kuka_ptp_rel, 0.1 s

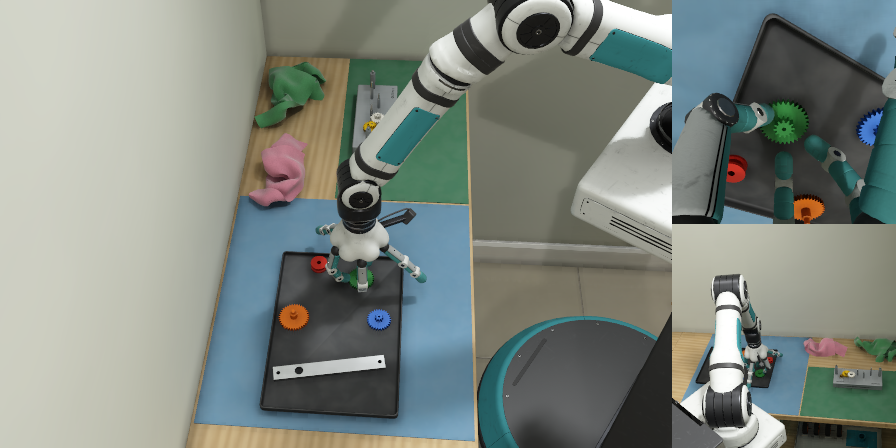R joints -42 56 94 0 30 -54, 472 370 33, 0 0 -100, -9 100 0, 40, tips 0 -28 146, 113 -37 129, 17 23 146, -16 22 146, -113 -37 129. Torso joints 808. Camera -72 1106 1307, 40 -49 -78, -80 -60 -3

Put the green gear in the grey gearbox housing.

PTP_REL {A1 0.01, A2 0.14, A3 -0.07, A4 0.00, A5 -0.07, A6 -0.01}
GRIP(40.3)
